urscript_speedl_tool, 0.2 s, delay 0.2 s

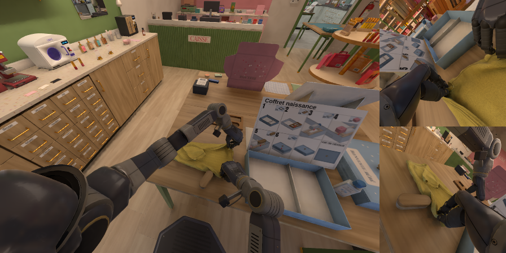R 155 580 227, -5 98 20, -25 -21 95, 0, tips 15 40 125, 22 50 126, 7 49 126, -12 47 122, -27 49 109. L 224 581 386, 0 100 0, -94 0 35, 0, tips 16 -38 125, 21 -50 126, 6 -47 126, -12 -47 121, -28 -49 109. Base. Head 14 48. Camera 620, 0 74 67, 100 0 0

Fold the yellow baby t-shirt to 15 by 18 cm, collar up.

speedl(in_tool([-0.030, 0.043, 0.026, 0.04, 0.01, 0.00]), a=5) # right
rq_move(255) # right
set_thumb([0.000, 0.000, 0.000]) # right
set_index([0.000, 0.000, 0.000]) # right
set_middle([0.000, 0.000, 0.000]) # right
set_ring([0.000, 0.000, 0.000]) # right
set_little([0.000, 0.000, 0.000]) # right
speedl(in_tool([0.048, -0.011, 0.013, 0.00, 0.00, 0.00]), a=5) # left
rq_move(255) # left
set_thumb([0.000, 0.000, 0.000]) # left
set_index([0.000, 0.000, 0.000]) # left
set_middle([0.000, 0.000, 0.000]) # left
set_ring([0.000, 0.000, 0.000]) # left
set_little([0.000, 0.000, 0.000]) # left
set_base([0.000, 0.000, 0.00])
set_head([0.00, 0.00])
